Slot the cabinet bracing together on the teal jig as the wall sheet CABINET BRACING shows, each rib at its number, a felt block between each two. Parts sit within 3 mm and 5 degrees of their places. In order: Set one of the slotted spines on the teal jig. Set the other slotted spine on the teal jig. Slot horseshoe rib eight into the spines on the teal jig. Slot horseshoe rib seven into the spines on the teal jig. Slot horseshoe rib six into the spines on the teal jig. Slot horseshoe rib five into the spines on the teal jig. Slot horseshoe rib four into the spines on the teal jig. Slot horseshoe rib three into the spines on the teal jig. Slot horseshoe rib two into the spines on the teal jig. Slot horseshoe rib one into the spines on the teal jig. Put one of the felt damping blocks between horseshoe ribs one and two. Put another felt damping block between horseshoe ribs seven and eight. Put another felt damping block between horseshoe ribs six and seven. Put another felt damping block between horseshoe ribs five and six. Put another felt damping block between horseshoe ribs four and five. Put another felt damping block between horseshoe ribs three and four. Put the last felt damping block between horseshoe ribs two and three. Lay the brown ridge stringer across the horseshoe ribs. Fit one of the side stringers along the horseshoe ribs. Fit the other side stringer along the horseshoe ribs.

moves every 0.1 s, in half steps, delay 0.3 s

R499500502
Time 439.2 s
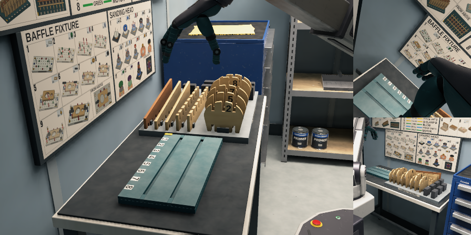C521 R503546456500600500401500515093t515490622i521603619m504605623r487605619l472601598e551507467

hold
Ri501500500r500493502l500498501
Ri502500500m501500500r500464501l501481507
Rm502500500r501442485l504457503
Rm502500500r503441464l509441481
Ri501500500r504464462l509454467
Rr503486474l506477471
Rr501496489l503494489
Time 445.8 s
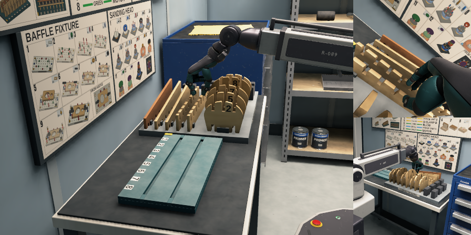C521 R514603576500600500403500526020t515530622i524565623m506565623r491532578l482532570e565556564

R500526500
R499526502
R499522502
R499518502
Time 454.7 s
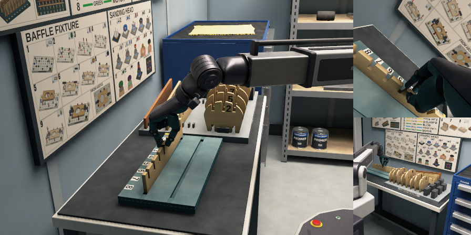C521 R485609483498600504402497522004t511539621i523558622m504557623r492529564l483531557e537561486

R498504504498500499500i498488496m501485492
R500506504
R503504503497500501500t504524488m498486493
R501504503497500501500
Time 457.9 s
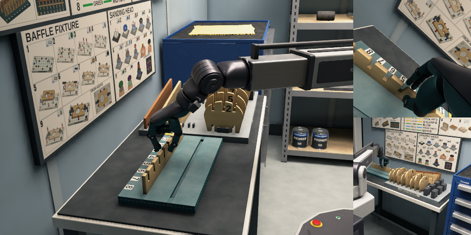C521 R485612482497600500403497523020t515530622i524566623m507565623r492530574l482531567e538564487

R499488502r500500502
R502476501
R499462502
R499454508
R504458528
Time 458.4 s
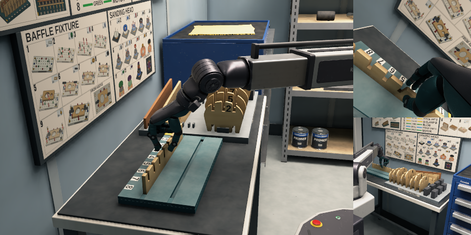C521 R485610482497600500403497523020t515530622i524565623m506565623r491531578l482532570e538562487

R509466550
R514478571499500497500
R515490582
R515496587501502498500
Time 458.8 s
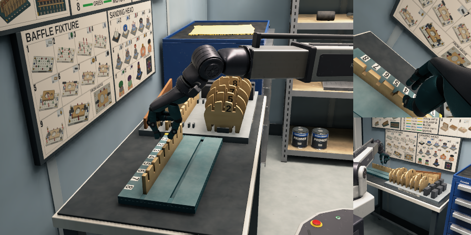C521 R486601486497600500403497523019t515530622i524564623m506565623r492531578l482532570e539554492

R518494586
R517494588
R518498586
R518498586t500503499m500498499r500500499
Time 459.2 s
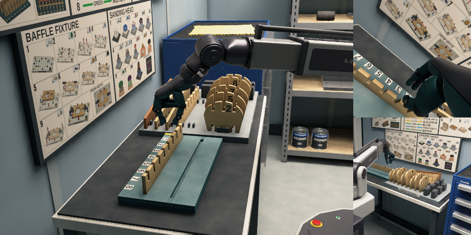C521 R489599503498600499403498524019t515530622i524564623m506565623r492531578l482532570e543552508

R515498587501502498500t500501500m500499500
R514498584t500503499i500499500m500498499
R515496582t501508498i499496500m500496499r500499496l501500498
R517496583501500498500t500499501i500500501m500501500r499500500l500500501
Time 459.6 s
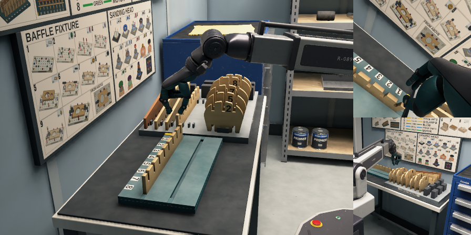C521 R493598522498600499403498524018t515531621i524564623m506564623r492531578l482532570e547552523

R518498586r500500501
R518498586501502498500
R518498586
R517500588
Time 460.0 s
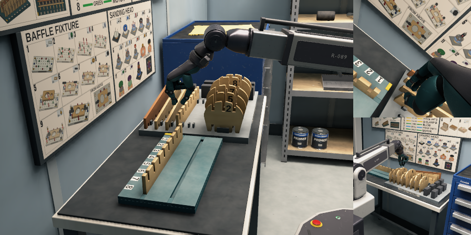C521 R497597541499600499403499524014t515534621i523563623m506563622r491531577l482532570e550551538

R515500587
R514500586501500498500
R513502583
R512508568501502498500
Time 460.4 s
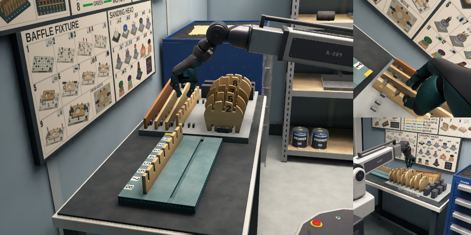C521 R501597560499600499403500525018t515531622i524564623m506564622r492531578l482532571e553551554

R511516550
R505526528
R500532511
R497526501
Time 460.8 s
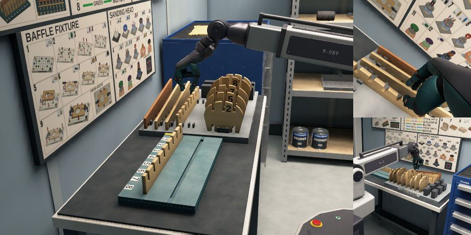C521 R504598576501600499403501525018t515531622i524564623m506564622r492531578l482532571e555552566

R498518499
hold
R499502502
hold
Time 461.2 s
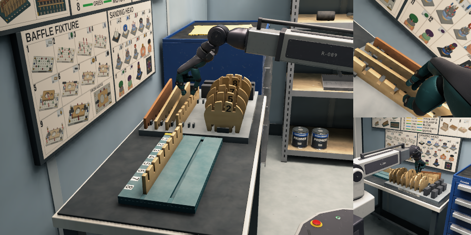C521 R504604578501600500403501525018t515531622i524564623m506564622r492531578l482532571e555557567

hold
R500504500
R500510500
R500518500
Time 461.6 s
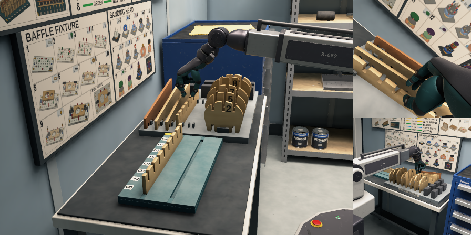C521 R504605579501600500403501525018t515531622i524564623m506564622r492531578l482532571e555557567

R500524500
R500524500
R499518502
R499512502
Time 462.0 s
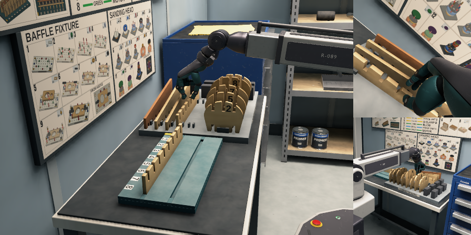C521 R504608578501600500403501525018t515531622i524564623m506564622r492531578l482532571e555560567

R499508502
hold
hold
hold
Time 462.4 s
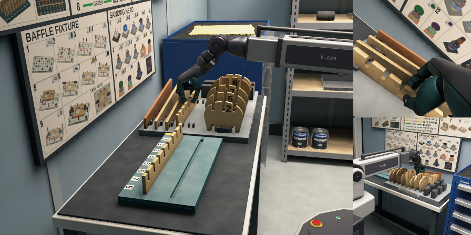C521 R504611578501600500403501525018t515531622i524564623m506564622r492531578l482532571e555562567

Rt500504500i500495499m500497500
Rt500506500i500494499m500496500
Rm500496500
Rt500504500m500496501
Rt500504500i500496499m500496500
Rt500499500i500501500m500495500
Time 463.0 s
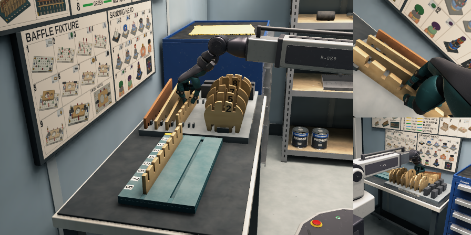C521 R504611579501600500403501525010t515535622i524559622m506561623r492531578l482532571e555562567

Rt500505498i500498500m500498499
Rt502513494i499495498m500495497r500499497l501500497
Rt503521490i498490497m499492495r500499496l502499496
Rt503521491i498490497m499490495r500499496
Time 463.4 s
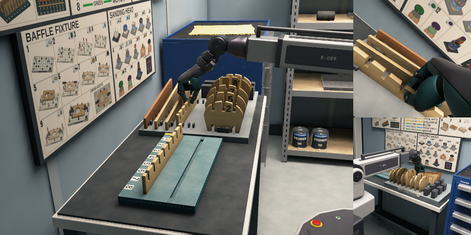C521 R504611579501600500403501525007t515536623i524559622m506557623r492531578l482532571e555562567

Rt502519491r500499496l502499496
Rt502519492r500499496l501499496
Rr500499496l501499496
Rr500499496l501500496
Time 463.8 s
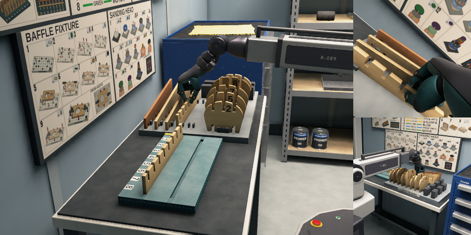C521 R504611579501600500403501525004t515539621i524558622m506558623r492530575l483531567e555562567

Rr500499496l501500497
Rr500499496l501500497
Ri498490497r500499496l500500498
R500498500
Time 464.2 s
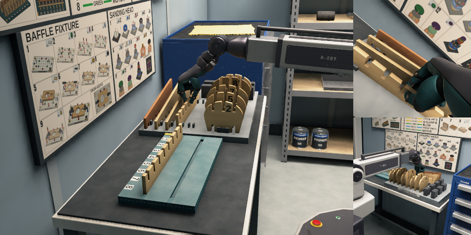C521 R504611579501600500403501526004t515539621i524558622m506558623r492529569l484530560e555562567

R500492500r500500497l500501499
R498484499
R498476499
R500466500r500501498
R501454503
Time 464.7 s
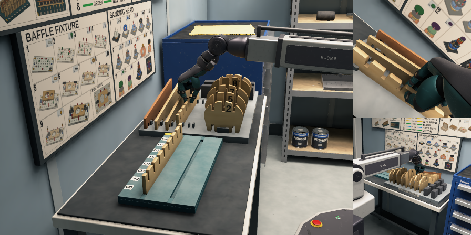C521 R505610578501600500403501526004t515539622i524557622m506557622r492528566l483530558e555561567

R500448500
R499446493
R496450479
R497460462500500500500
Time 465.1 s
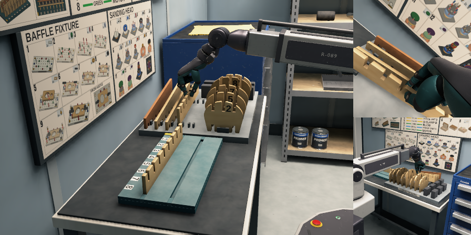C521 R505602578501600500403501526004t515538622i523557622m506558622r492529565l483531557e555553567

R497474445
R497490429
R494500422
R492502416
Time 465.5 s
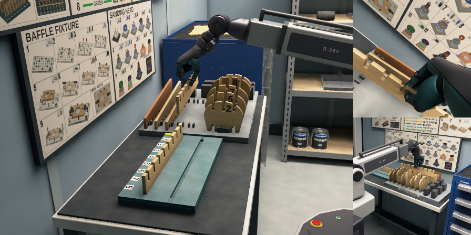C521 R504592572500600500403500526004t515538622i523557622m506558622r492529565l483531557e555546560

R493502413
R494502411
R495502413
R496504418
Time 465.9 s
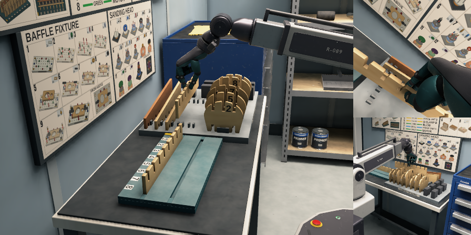C521 R503591554500600500403500526004t515538622i523557622m506558622r492529565l483531557e555546544

R496504418
R496504418
R495502420
R492502416
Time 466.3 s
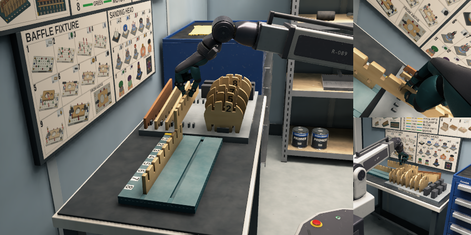C521 R503592534500600500403500526004t515538622i523557622m506558622r492529565l483531557e555547528

R492502416
R495498415
R495500413499500502500
R496506418
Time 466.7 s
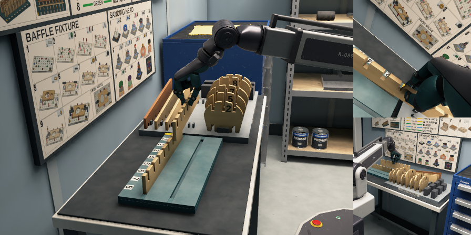C521 R501593515500600500403500526004t515538622i523557622m506558622r492529565l483531557e553548513

R497514425
R500524433
R502530444
R502534455
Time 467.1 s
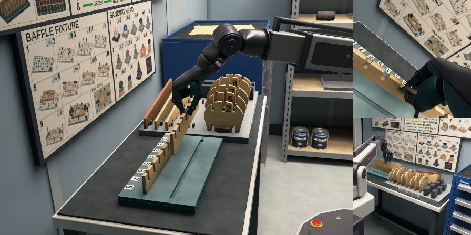C521 R501594496500600501403499526004t515538622i523557622m506557622r492529565l483531557e552549497

R502536464
R503534473
R502530479500498500500
R500522485
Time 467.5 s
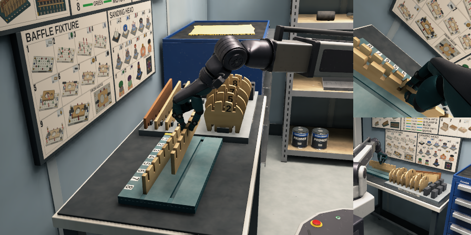C521 R501601484500600500403500526004t515538622i523557622m506558622r492529565l483531557e553555488

R500516489
R500510494
R499506497
hold
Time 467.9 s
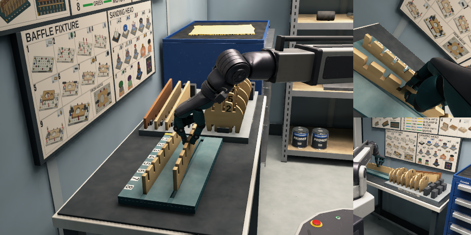C521 R502607479500600501403499525004t515538622i523557622m506557622r492529565l483531557e553560485

hold
hold
R499500502500502500500
R499500502500504500500
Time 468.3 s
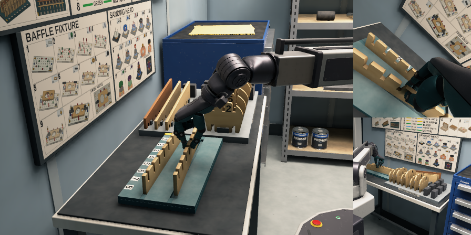C521 R502609478500600501403499525004t515538622i523557622m506557622r492529565l483531557e553560484

R499502502
R499502502500504500500
R499502502
R498502499500504500500
hold
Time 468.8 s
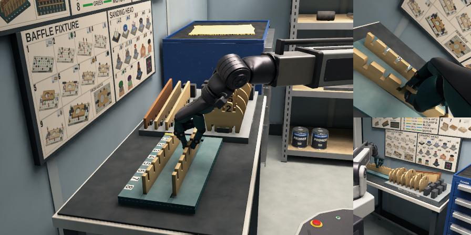C521 R502609478499600501404499527004t515538622i523557622m506558622r492529565l483531557e553561484

R499502502498502499500
hold
hold
hold
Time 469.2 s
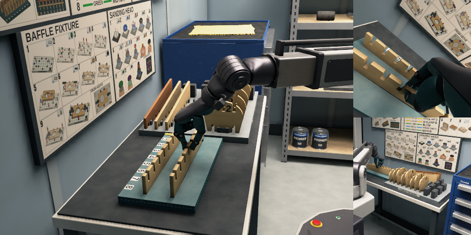C521 R502609478499600501405499530004t515538622i523557622m506558622r492529565l483531557e553561483

R497500501
R497502503
R497504503
R497504503
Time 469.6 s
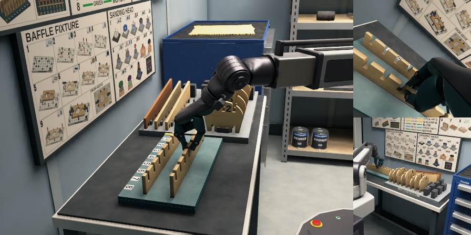C521 R502610478500600500405500530004t515538622i523557622m506557622r492529565l483531557e552561483

R497504501
R499506502
R499506502
R498504504t504519491r499500498
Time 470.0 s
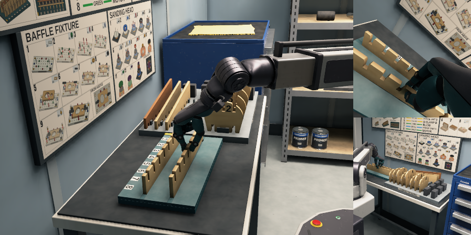C521 R501611478500600500405500530004t515538622i523557622m506557622r492529565l483531557e552562483

R498504504497500501500
R498506504
hold
hold
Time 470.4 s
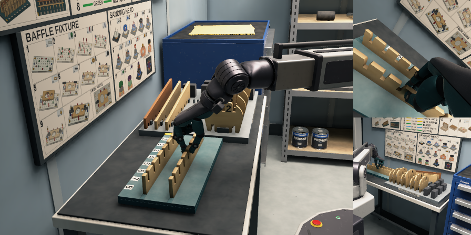C521 R501612478499600499405500530004t515538622i523557622m506557622r492529564l483531557e552564484

Rt503515494i499493498m500493497
Rt501505498i500498499m500498499r500500499l501500500
Rt500499500i500501500m500501500r501500500l501500500
Rr499500500l500500501
Rt500499500i499500500m500501500r499500500l500500501
Ri500501501
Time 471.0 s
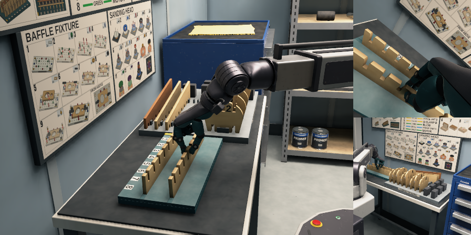C521 R501613479499600499405500530006t515537622i524558622m507559623r492529565l483531557e552564484

Rt500497500i500503501m500503500
Rt500493500i500506501m500506500r500500503l500500503
Rr500501505l500499506
Rr500501505l500501509
Rt500499500i500502500l500501505
Rr500501503
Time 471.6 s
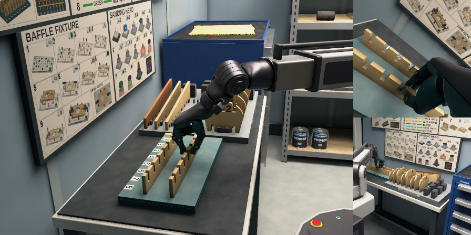C521 R501613479499600499405500530017t515532622i524563623m507564623r492529567l482531559e552564484

Rr500501503l500501502
Rr500501503l500501503
Rr500501503
Rr499501503l500501502
Rl500501504
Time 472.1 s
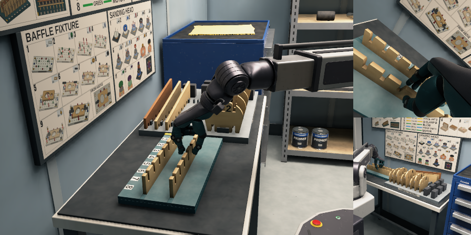C521 R501613479499600499405500530021t515529622i523566623m507565623r492531575l482532567e552564484

Rr500500502
R499496502l500500501
R499486502l500500501e499486497
R499474502e499474497
R499466502e499464497
R499456502e499458497
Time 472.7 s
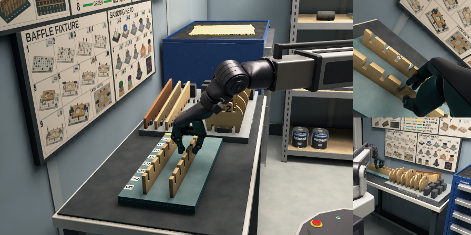C521 R501611479499600499405500530021t515529622i523566623m507565623r491531578l482532570e552562484

R499448502e499450497
R499450502e499452497
R499456502e499456497
R499458502e499458497
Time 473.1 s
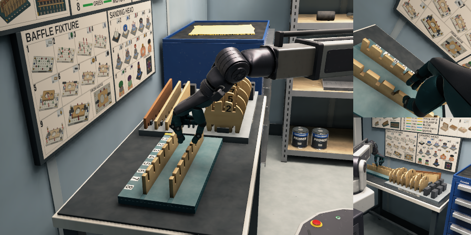C521 R501601479499600499405500530021t515529622i523566623m507565623r492531578l482532570e552553484

R499456502e499456497
R499456502e499456497
R499456502e499456497
R497454501e499454497
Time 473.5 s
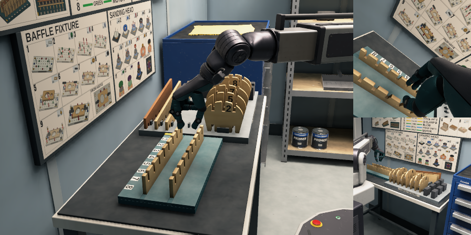C521 R501591478499600499405500530021t515529622i523566623m507565623r492531578l482532570e552543484

R499456502e497456497
R499458502e498458499
R498456504e498456499
R498454504e498454499
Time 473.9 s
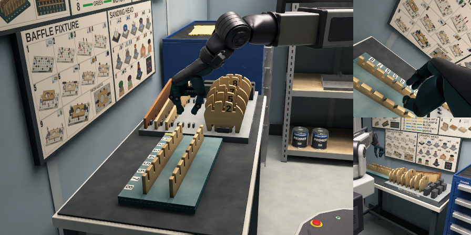C521 R501581478499600499405500530021t515529622i523566623m507565623r492531578l482532570e552533484

R499456502e499456497
R499458502e499458497
R499454502e499456497
R499458502e499458497
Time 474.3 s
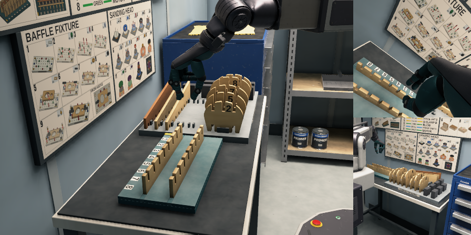C521 R501571478499600499405500530021t515529622i523566623m507565623r492531578l482532570e552523484

R499466502e499466497
R497474503e499472497
R498482504
R499492502
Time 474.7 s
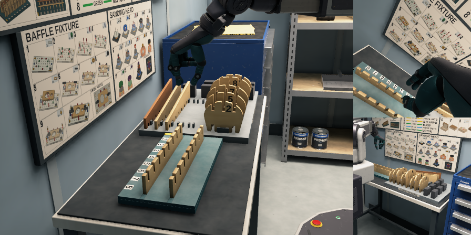C521 R501563478499600499405500530021t515529622i523566623m507565623r492531578l482532570e552514484

hold
hold
hold
R501500509500496500500
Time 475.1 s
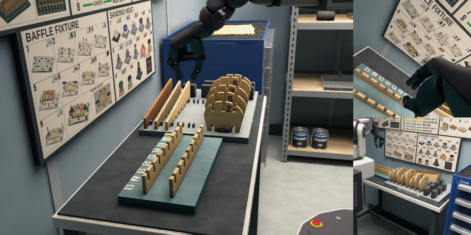C521 R501560478499600499405500530021t515529622i523566623m507565623r492531578l482532570e552512484

R504500517500492500500
R507500529500486500500
R510502539500480500500
R512502549500472500500
R515502558500466500500
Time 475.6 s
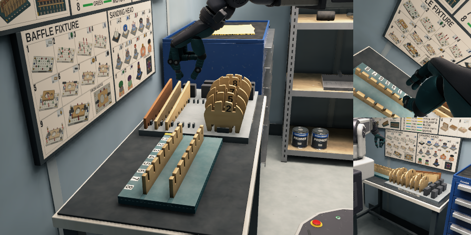C521 R502561481499600499403499526021t515529622i523566623m507565623r492531578l482532570e554512488

R516502561500464500500
R516504559500464500500
R515504558500466500500
R516502559500464500500
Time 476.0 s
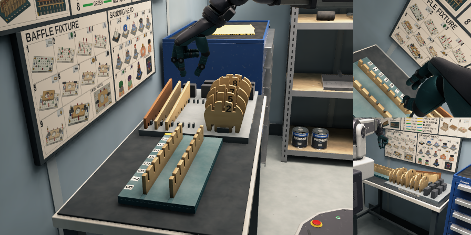C521 R505561492499600499400499503021t515529622i523566623m507565623r492531578l482532570e558513503

R515502556500464500500
R515502556500464500500
R515502558501464498500
R514502560501464498500
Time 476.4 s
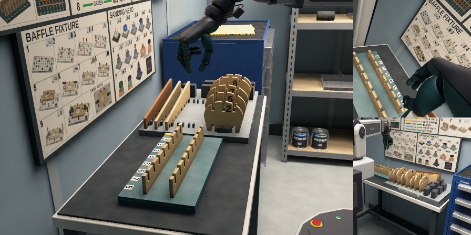C521 R509562504499600499403499476021t515529622i523566623m507565623r492531578l482532570e560513519

R514504560500464500500
R517506563500464500500
R518508564500464500500
R519508562501464498500m500501500
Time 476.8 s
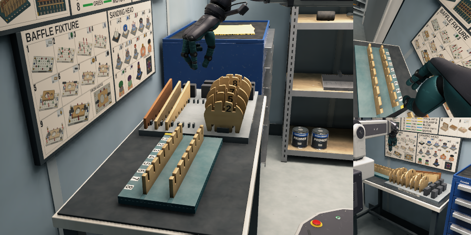C521 R512562516499600500413499450021t515529622i523566623m507565623r492531578l481532570e559514535

R521508559501464498500
R525508560501466498500
R533510566501470498500
R541512572501472498500
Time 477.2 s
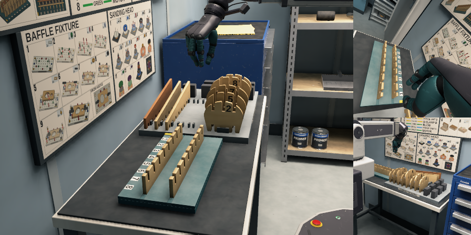C521 R516564530499600499430499428021t515530622i523566623m507566623r492531578l482532570e558515550

R551514576501474498500
R556516578501476498500
R559518577501478498500
R560520575501478498500
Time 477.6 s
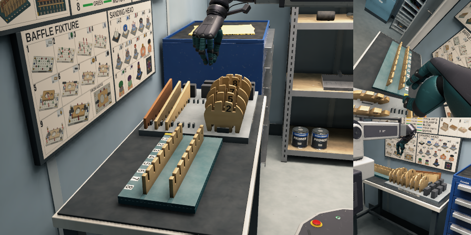C521 R525566545499600499449499414022t515530622i523566623m507566623r492531578l481532570e561517565

R558520572503476499500
R551522569503478497500
R537530552502486496500
R524540536502492496500
